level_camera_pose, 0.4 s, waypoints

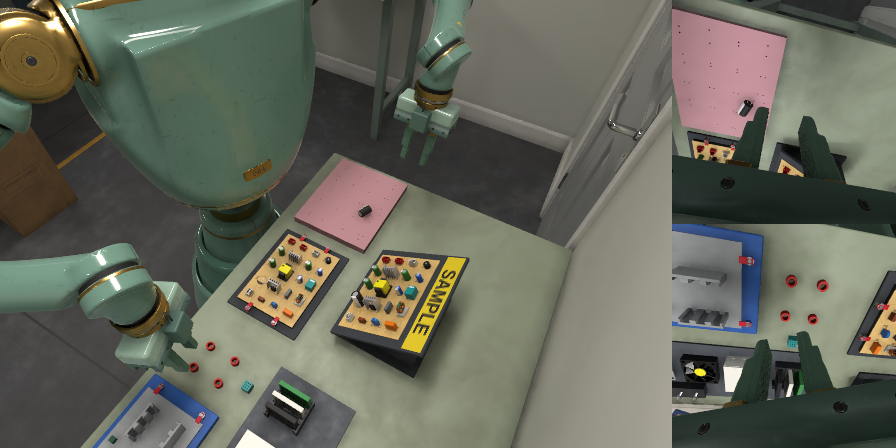R -220 662 270, 17 99 -2, 15 0 99, 26. L 169 633 680, -11 98 -14, 86 2 -51, 31. Base. Camera 1585, 1 79 62, 100 -1 0
R445666317517599498515500599026 L542658420489598486586502449031 B500500500

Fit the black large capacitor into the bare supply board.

L542658420489598486586502449034 B487500500
